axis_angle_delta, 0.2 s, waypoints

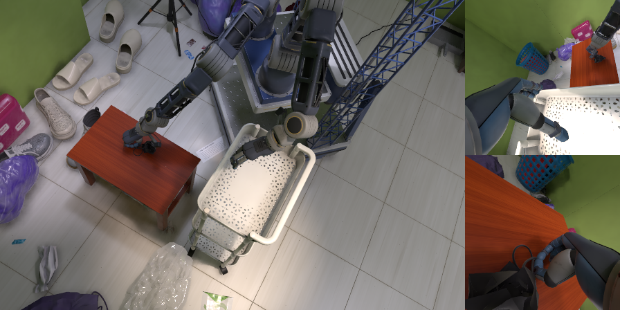R 774 166 351, 0 0 -100, 100 -3 0, 0, tips 14 30 91, 16 40 91, 6 37 55, -8 35 48. L 451 482 792, 0 0 -100, -100 0 0, 81, tips 13 10 103, 18 -89 104, 3 -89 105, -11 -90 102. Camera 794 878 1842, -25 -35 -90, -95 28 16

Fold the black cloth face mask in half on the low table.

right position: 0.2 -0.1 0.0; rotation: -0.29 -0.12 0.95 0.1; thumb: 0.1 0.4 -0.2; index: 0.1 -0.4 -0.3; middle: 0.0 0.0 0.0; ring: 0.0 0.0 0.0
left rotation: 0.44 -0.75 -0.50 0.1
